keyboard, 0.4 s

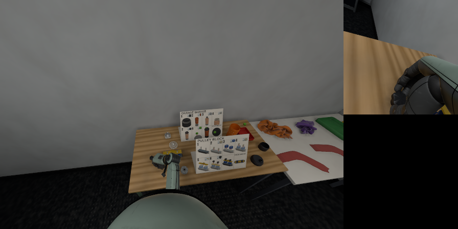R -103 942 386, 0 100 0, -83 0 55, 28, tips 20 32 149, 30 78 150, 8 80 150, -13 49 72. Base. Head -5 43. Camera 976, 0 69 73, 100 0 0

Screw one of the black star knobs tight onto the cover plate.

> a1 r20 w1 x15 ring 0 1 -3
